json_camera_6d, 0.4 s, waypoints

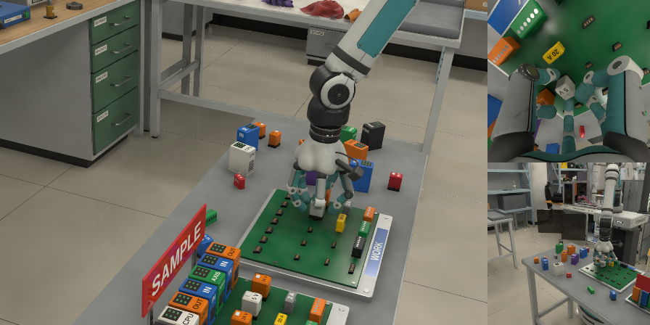R 142 83 1277, -8 88 47, -93 -23 28, 40, tips 0 -37 146, 26 -9 109, 14 19 147, -14 19 146, -25 -8 108. Base. Camera 685, 8 -89 -46
{"arm": {"position": [0.142, 0.083, 1.277], "rotation": [-0.353, 0.413, -0.840, -0.932, -0.229, 0.280], "gripper": 0.040, "thumb": [0.000, -0.037, 0.146], "index": [0.026, -0.009, 0.109], "middle": [0.014, 0.019, 0.147], "ring": [-0.014, 0.019, 0.146], "little": [-0.025, -0.008, 0.108]}, "base": [0.000, 0.000, 0.000]}

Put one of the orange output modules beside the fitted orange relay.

{"arm": {"position": [0.147, 0.049, 1.273], "rotation": [-0.320, 0.421, -0.848, -0.944, -0.214, 0.251], "gripper": 0.040, "thumb": [0.000, -0.036, 0.146], "index": [0.026, -0.009, 0.109], "middle": [0.014, 0.020, 0.147], "ring": [-0.014, 0.019, 0.146], "little": [-0.026, -0.008, 0.109]}, "base": [0.000, 0.000, 0.000]}
